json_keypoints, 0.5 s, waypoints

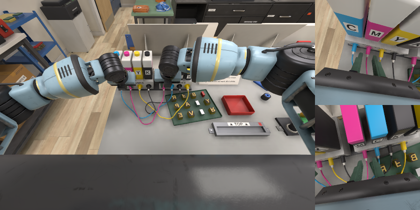R 570 -43 81, 39 0 -92, 1 -100 0, 28. L 571 152 78, 49 0 -87, 1 -100 0, 28. Base. Head 0 54. Camera 148 0 494, 58 0 -81, 0 -100 0
{"right": {"points": [523.7, -42.6, 191.9, 570.3, -18.5, 81.3, 570.6, -66.6, 81.4]}, "left": {"points": [512.6, 152.0, 182.6, 571.0, 127.9, 77.7, 570.7, 176.3, 77.6]}, "base": [0.0, 0.0, 0.000], "head": [0.000, 0.948]}

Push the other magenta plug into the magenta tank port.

{"right": {"points": [483.9, -84.0, 255.8, 529.0, -31.9, 144.7, 530.0, -135.5, 144.8]}, "left": {"points": [468.5, 171.1, 240.0, 527.4, 114.7, 135.4, 526.3, 227.3, 134.8]}, "base": [-0.6, -0.6, 0.000], "head": [0.000, 0.947]}
